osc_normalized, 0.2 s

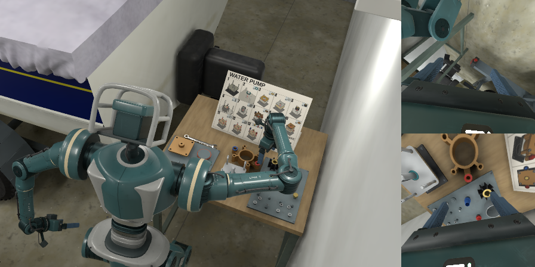R 470 -425 933, 0 1 -100, 93 -38 -1, 98. L 82 390 557, 61 -46 -64, 18 87 -46, 110. Base. Camera -761 -391 2283, 67 15 -72, 27 -96 6

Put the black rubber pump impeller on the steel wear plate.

[0.138, -0.170, -0.158, 0.002, -0.007, -0.109, -0.71, 0.000, 0.000, 0.000, 0.000, 0.000, 0.000, -1.00, 0.000, 0.000, 0.000]
